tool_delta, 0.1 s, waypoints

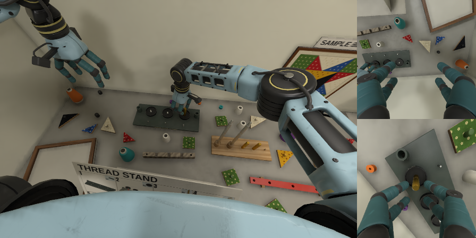R 15 554 396, 0 100 0, -56 0 -83, 28, tips 18 -22 131, 19 22 131, -19 22 131, -19 -22 131. L -281 308 338, 1 100 0, -98 1 21, 80, tips 18 48 131, 19 -48 131, -19 -49 131, -19 48 131. Base. Head 5 59. Camera 621, 0 86 51, 100 0 0

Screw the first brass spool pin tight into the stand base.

R504509500500500431500i500500500m500500500r500500500 L500499500499500499499t500500500i500500500m500500500r500500500 B500500500 E499500
